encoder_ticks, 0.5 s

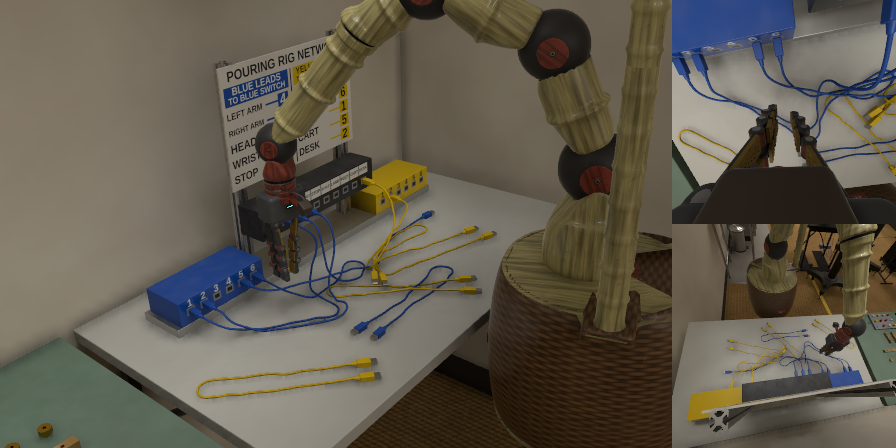R joints -8 22 32 86 0 39 31, 621 82 117, 1 0 -100, -39 -92 0, 21. Torso joints 252. Base. Camera -66 1212 864, 40 -80 -44, -90 -42 -6
1958,2302,2410,3023,2044,2495,2405,21,252,0,0,2048

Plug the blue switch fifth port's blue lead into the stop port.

2025,2176,2451,3164,2050,2447,2487,21,252,0,0,2048
